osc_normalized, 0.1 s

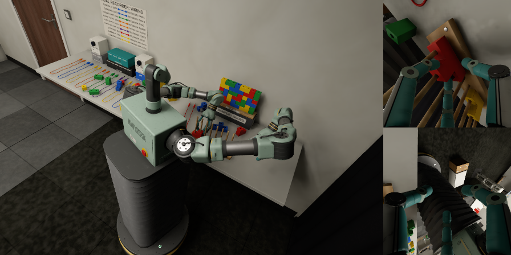R 394 -363 239, -59 0 -81, -81 0 59, 60, tips 0 -38 147, 33 19 147, -33 19 147. L 429 37 72, -58 -17 -80, 77 22 -60, 42, tips 0 38 146, 22 -11 149, -23 -10 149. Base. Camera -382 -625 1069, 53 50 -69, 75 -66 10

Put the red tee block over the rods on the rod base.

[-0.008, 0.033, 0.003, 0.006, 0.001, -0.014, 0.16, 0.000, 0.000, 0.000, 0.000, 0.000, 0.000, 0.000, 0.000, 0.000, 0.008, 0.000, -0.006, 0.000, 0.000, 0.000, 0.62, 0.000, 0.000, 0.000, 0.117, -0.017, 0.042, -0.115, -0.024, 0.043, 0.000, 0.000, 0.000]
